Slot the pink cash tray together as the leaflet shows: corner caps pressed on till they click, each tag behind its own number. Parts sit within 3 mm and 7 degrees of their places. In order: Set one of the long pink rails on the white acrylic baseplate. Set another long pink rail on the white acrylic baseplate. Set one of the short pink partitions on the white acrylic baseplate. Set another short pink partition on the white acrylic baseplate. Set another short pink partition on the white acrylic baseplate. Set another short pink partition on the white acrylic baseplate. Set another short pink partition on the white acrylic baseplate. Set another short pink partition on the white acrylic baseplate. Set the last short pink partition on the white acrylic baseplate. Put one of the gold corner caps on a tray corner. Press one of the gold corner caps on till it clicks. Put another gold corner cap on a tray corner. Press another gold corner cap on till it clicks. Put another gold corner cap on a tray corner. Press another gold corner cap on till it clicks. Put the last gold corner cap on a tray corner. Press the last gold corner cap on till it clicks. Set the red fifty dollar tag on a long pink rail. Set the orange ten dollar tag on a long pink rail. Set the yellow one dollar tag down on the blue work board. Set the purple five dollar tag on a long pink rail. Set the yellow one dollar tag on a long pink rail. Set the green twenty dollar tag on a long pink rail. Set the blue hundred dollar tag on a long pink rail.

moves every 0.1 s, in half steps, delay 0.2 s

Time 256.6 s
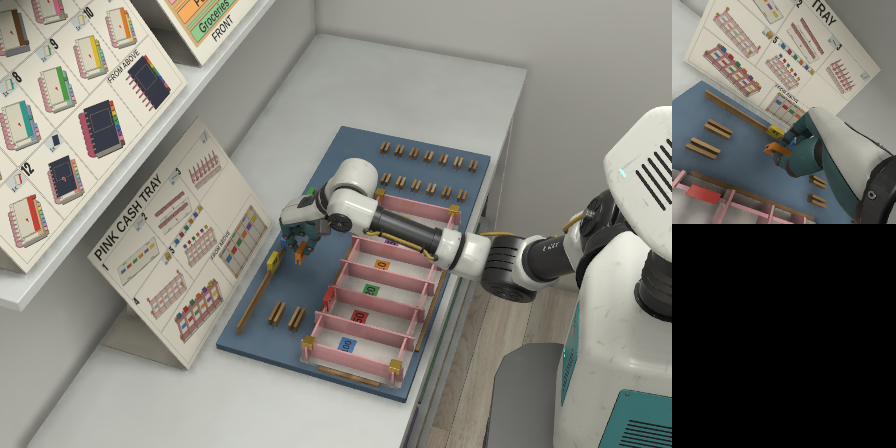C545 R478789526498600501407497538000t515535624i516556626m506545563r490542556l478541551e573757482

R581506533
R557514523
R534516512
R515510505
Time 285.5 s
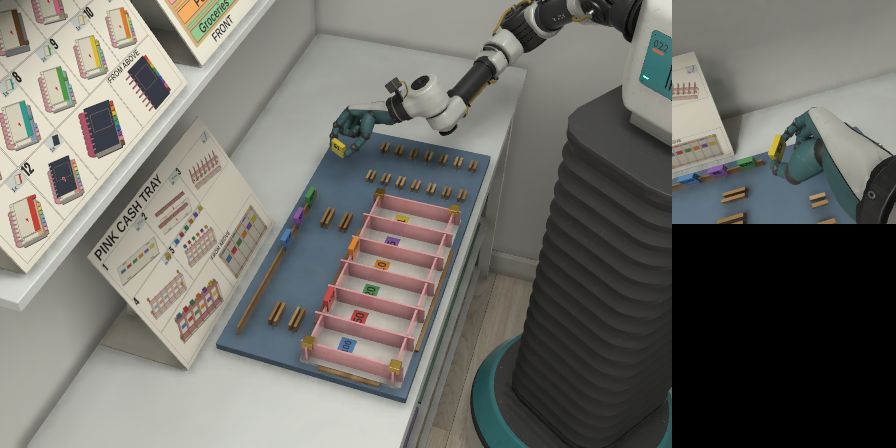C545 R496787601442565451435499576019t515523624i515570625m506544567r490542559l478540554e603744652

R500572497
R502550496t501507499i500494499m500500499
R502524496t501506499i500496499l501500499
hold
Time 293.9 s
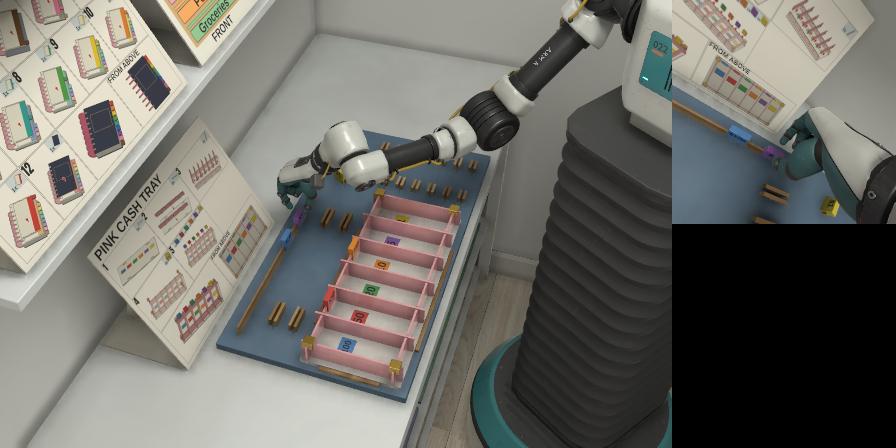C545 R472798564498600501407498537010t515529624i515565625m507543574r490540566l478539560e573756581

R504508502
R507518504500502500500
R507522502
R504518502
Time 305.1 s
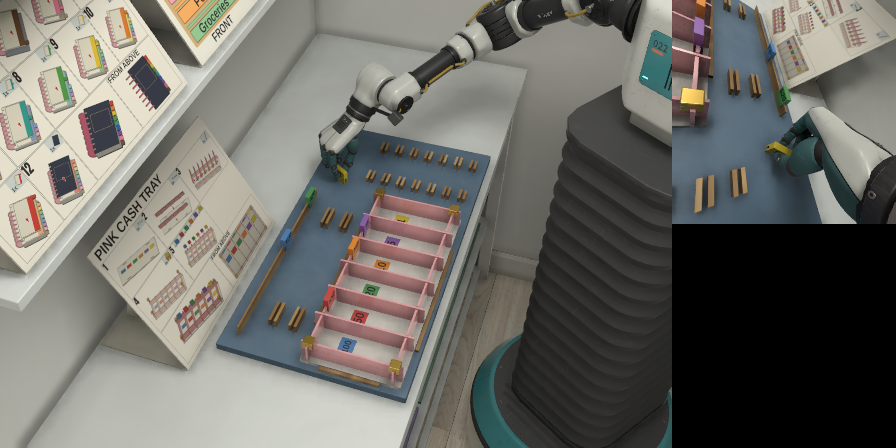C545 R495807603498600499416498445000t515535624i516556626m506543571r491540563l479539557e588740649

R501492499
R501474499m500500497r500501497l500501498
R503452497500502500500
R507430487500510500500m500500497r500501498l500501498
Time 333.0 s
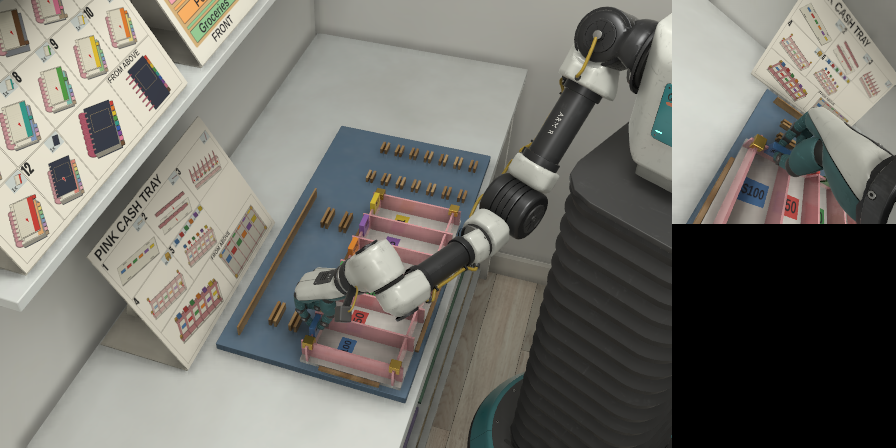C545 R484798485495600503408494538000t515536624i516557625m507545563r490543556l478542551e576757519

hold
R503498500
R503496500
hold
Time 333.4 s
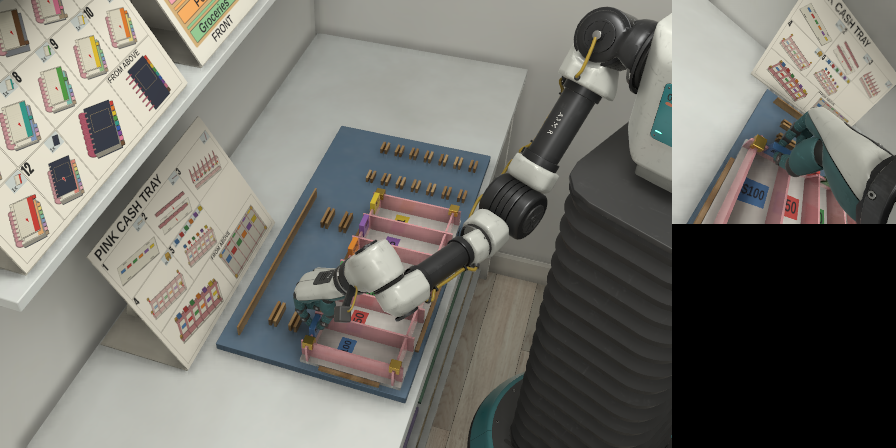C545 R484798485495600503408495538000t515536624i516557625m507545563r490543556l478542551e576757519

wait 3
Rt501506498i501495498
Rt500501500i500499500
Rt500498500i500502500
Rt500496500i499504500
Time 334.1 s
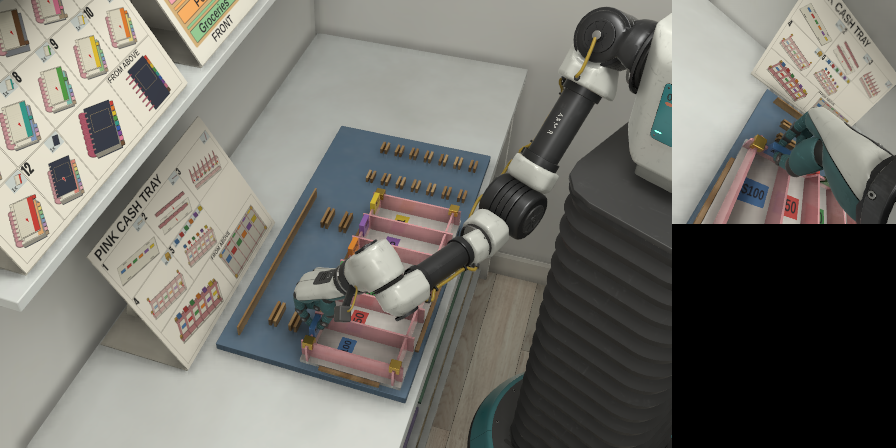C545 R484798485495600503408495538000t515535624i516557625m507545563r490543556l478542551e576757519

Rt500496500
Rm500500501
Ri500502500m500500502r500499502l500499501
Ri500502500m500499507r500498506l501498505
R503488500m500499505r500499504l500499504
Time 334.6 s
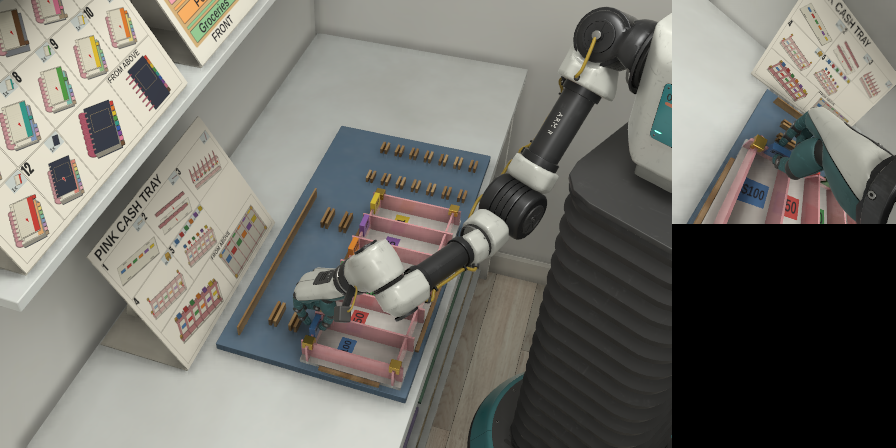C545 R483798485495600503408495538007t515531624i516561625m507545563r490543556l478542551e576757519

R503474500m500498505r500497504l501499506
R507450499i500501500m499498504r500498504
R516426496l501499503
R531416489m500500502l500500502
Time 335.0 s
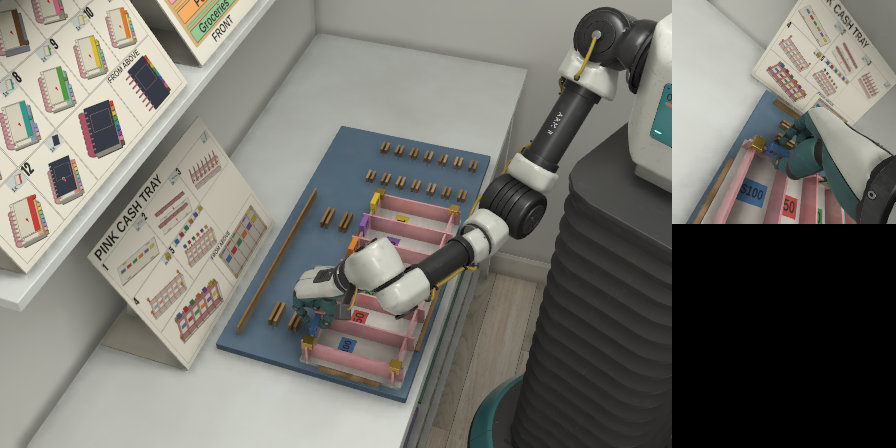C545 R484796485495600503408495538008t515530624i516563625m507543569r490541561l478540556e576757519

R550418483r500501502l500500501
R563430479t500487500i499512500m500501501
R569438476t500475500i499524500m500501501
R560450479t500466500i500533500m500501501
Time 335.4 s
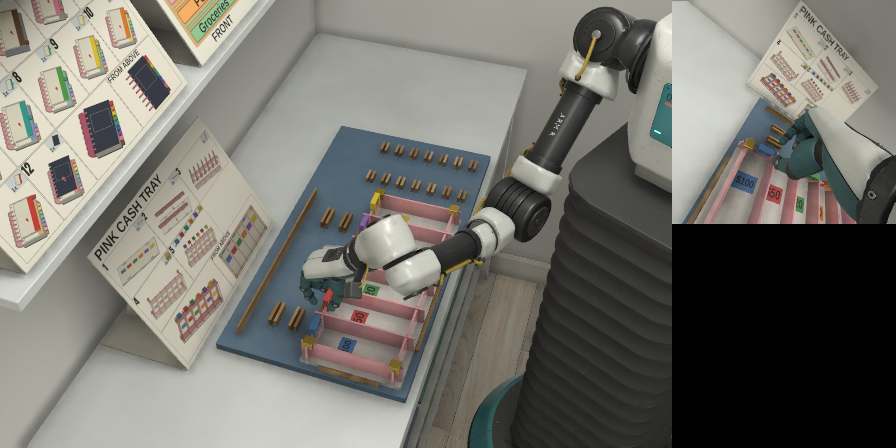C545 R489780483495600502408494538008t515530624i516564625m507542572r490539565l478539559e578757516

R543464484t500470498i500529498m500501501
R527478491
hold
hold
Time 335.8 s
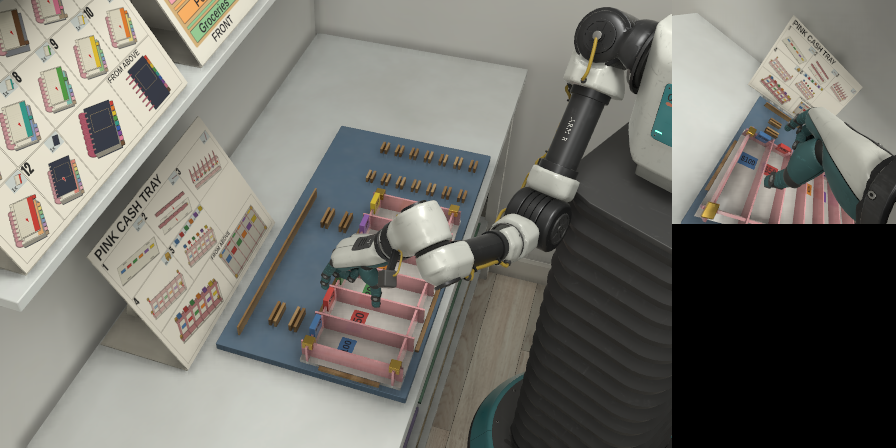C545 R501769479495600502408494538061t515496625i515599625m507543574r490540566l478539559e585757510

hold
hold
R504496499
hold
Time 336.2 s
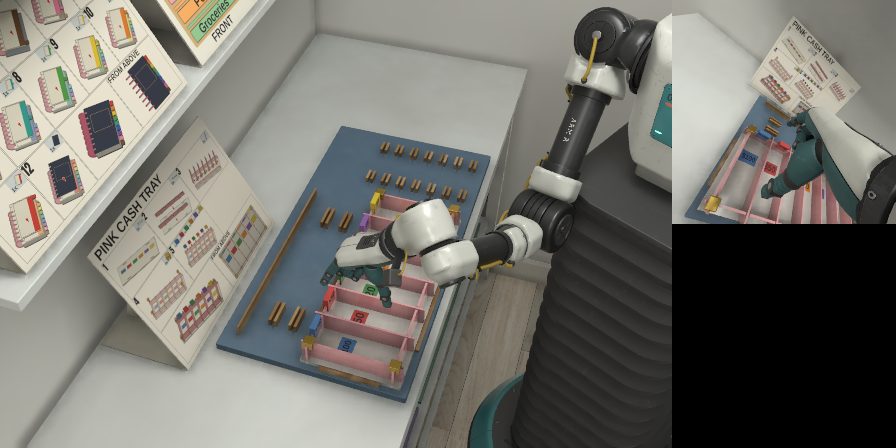C545 R502769479495600503408494538071t515488623i515605624m507543574r490540566l478539559e586757509

hold
hold
hold
hold
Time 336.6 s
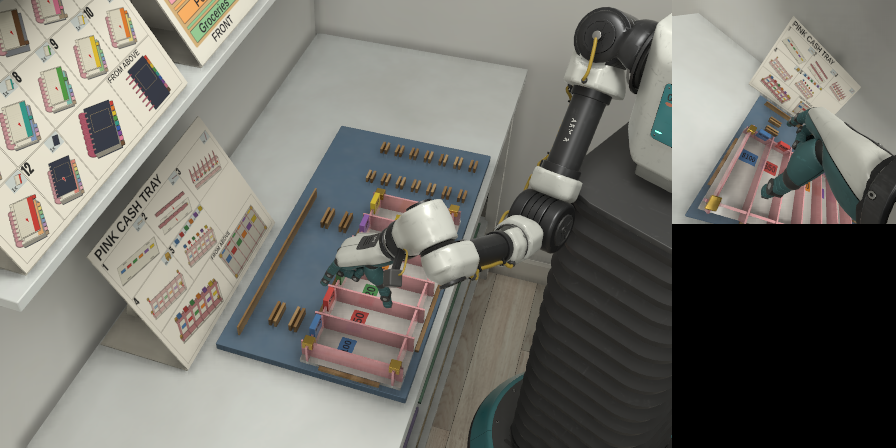C545 R503769478495600503408495538071t515488623i515605624m507543574r490540566l478539559e586757509

hold
hold
hold
hold
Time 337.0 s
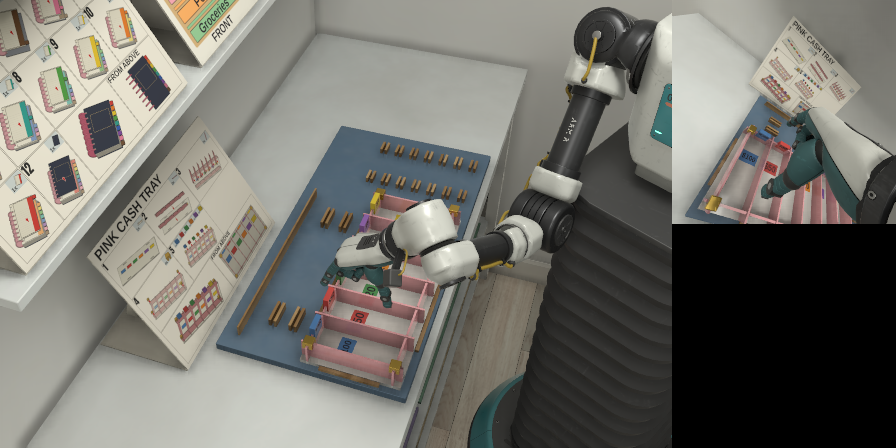C545 R503769478495600503408495538071t515488623i515605624m507543574r490540566l478539559e586757509

hold
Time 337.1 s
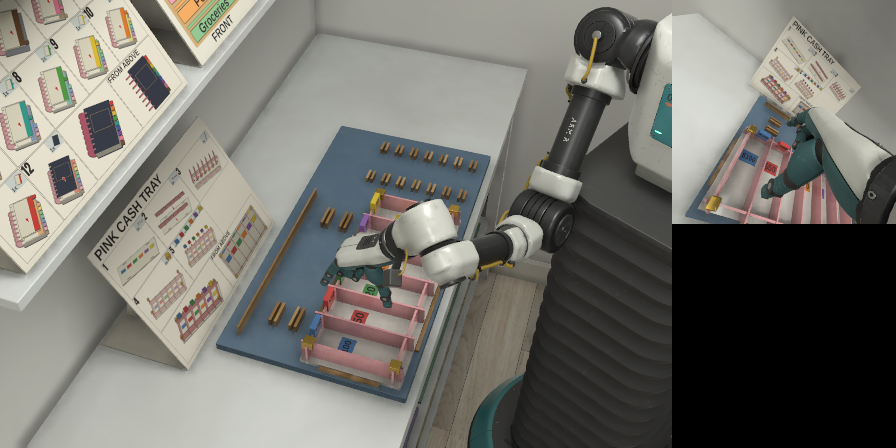C545 R503769478495600503408495538071t515488623i515605624m507543574r490540566l478539559e586757509

hold
hold
hold
hold
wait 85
done
